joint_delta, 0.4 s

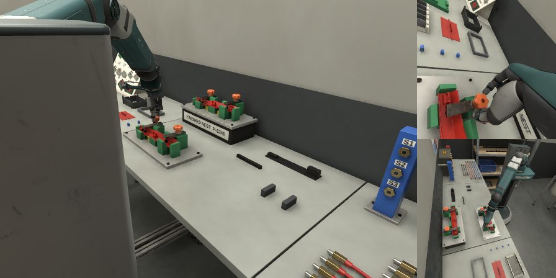R joints 39 66 59 19 0, 650 -463 75, 0 0 -100, 78 -63 0, 22, tips 15 20 125, 16 71 125, 7 44 72. Torso joints 736. Base. Camera -302 -76 445, 75 -51 -42, -55 -83 3

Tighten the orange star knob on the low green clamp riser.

R500500500500500483t483512500i515488500m500500499 B500500500
